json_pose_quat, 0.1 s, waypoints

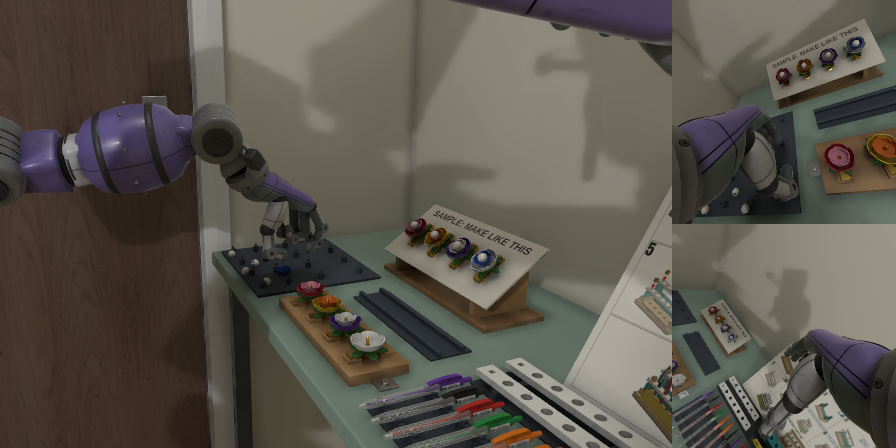R 493 -163 372, 0 0 -100, 95 30 0, 96, tips 15 -12 123, 21 106 124, 4 106 125, -13 107 122. L 477 284 49, 1 -13 -99, -98 -17 1, 22, tips 16 -21 107, 17 -73 107, 6 -43 74, -10 -40 66. Base. Camera 83 -458 339, 51 82 -27, 85 -53 1
{"right": {"position": [0.493, -0.163, 0.372], "rotation": [0.000, 0.590, 0.807, 0.000], "gripper": 0.096, "thumb": [0.015, -0.012, 0.123], "index": [0.021, 0.106, 0.124], "middle": [0.004, 0.106, 0.125], "ring": [-0.013, 0.107, 0.122]}, "left": {"position": [0.477, 0.284, 0.049], "rotation": [0.045, 0.765, -0.641, 0.048], "gripper": 0.022, "thumb": [0.016, -0.021, 0.107], "index": [0.017, -0.073, 0.107], "middle": [0.006, -0.043, 0.074], "ring": [-0.010, -0.040, 0.066]}, "base": [0.000, 0.000, 0.000]}

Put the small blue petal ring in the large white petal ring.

{"right": {"position": [0.492, -0.164, 0.372], "rotation": [0.000, 0.589, 0.808, -0.001]}, "left": {"position": [0.483, 0.316, 0.046], "rotation": [0.052, 0.711, -0.699, 0.053], "thumb": [0.016, -0.021, 0.106]}, "base": [-0.001, 0.001, 0.000]}
